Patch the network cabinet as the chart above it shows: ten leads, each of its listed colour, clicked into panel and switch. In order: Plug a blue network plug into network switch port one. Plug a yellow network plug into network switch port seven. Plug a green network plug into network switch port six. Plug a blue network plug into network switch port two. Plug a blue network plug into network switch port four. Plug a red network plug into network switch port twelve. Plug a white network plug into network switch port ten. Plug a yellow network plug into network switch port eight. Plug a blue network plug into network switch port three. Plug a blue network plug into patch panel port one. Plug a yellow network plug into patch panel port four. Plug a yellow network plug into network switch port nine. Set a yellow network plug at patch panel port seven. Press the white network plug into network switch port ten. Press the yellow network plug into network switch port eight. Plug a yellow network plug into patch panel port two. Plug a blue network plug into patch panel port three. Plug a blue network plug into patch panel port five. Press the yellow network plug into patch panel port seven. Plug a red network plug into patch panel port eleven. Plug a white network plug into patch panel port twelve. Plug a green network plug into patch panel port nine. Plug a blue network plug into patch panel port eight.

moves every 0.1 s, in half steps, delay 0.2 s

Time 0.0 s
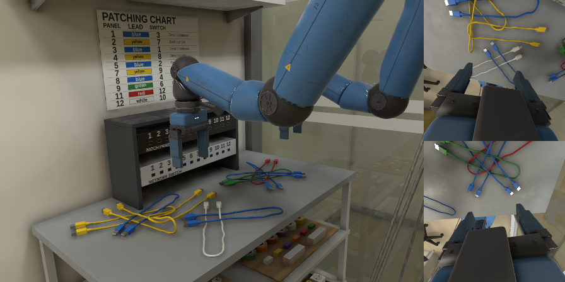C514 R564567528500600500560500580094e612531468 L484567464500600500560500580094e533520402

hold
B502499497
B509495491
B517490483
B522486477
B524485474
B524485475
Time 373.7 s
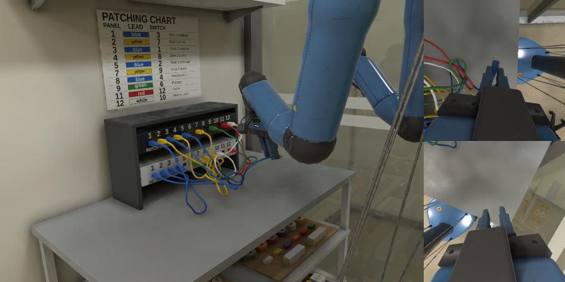C514 R592557539467592521514483597024e628546461 L542574498525595521565500424014e547542411

L477470511502438498500
L477472513504438500500
L478472515504438500500
L472470517504440500500
L464470522506440499500
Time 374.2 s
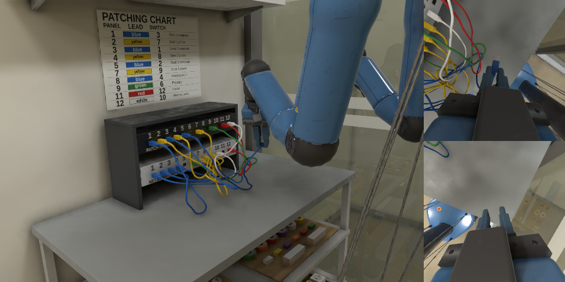C514 R592557539467592521514483597024e628546461 L535566502509593535597500474014e548542410

L459474525508438501500
L455476528508438501500
L451476528508440503500
L451478526507444505500
L470486516504464503500
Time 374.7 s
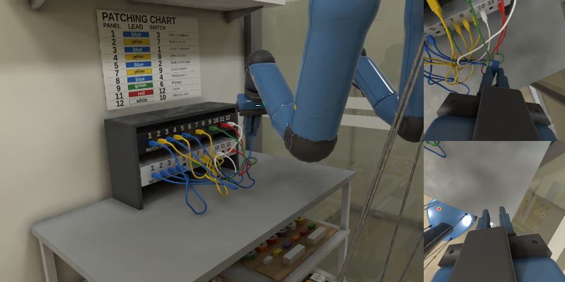C514 R592557539467592521514483597024e628546461 L524558508486591540594500533014e547540416

L490494503
hold
hold
hold
hold
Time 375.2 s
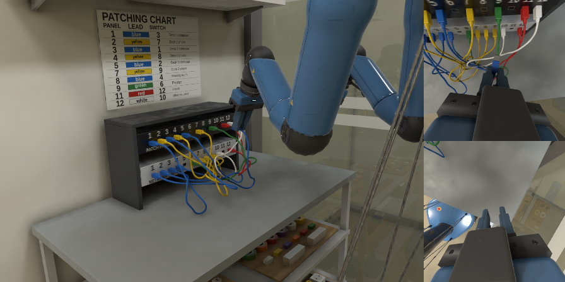C514 R592557539467592521514483597024e628546461 L519556511476589538585500552014e547539419

L483498512500488500500
L465498526502476502500
L452500538502472502500
L443506545502470502500
L443512545502476500500
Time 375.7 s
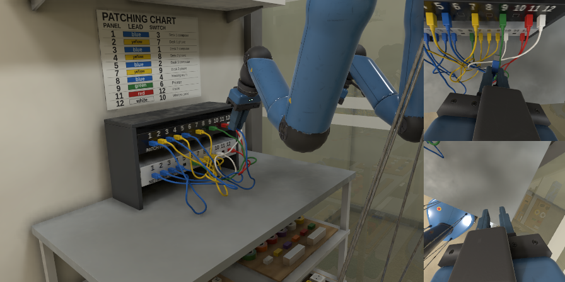C514 R592557539467592521514483597024e628546461 L514556515471589536578500562014e545536425

L448518540502486500500
L461518531502494500500
L476514521
L489508509
hold
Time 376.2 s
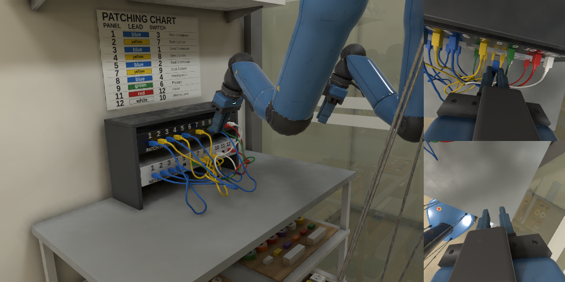C514 R592557540467592521514483597024e628546461 L500560526466589532568500574014e540531434

hold
hold
L493498505
L487498510500502502500
L485498512
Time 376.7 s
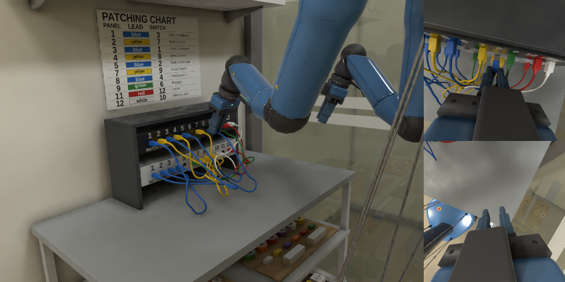C514 R592557539467592521514483597024e628546461 L499561527466588532568499573014e540530434

L485500512
L485498512500500500500
L486498514
L482500516
L480500519
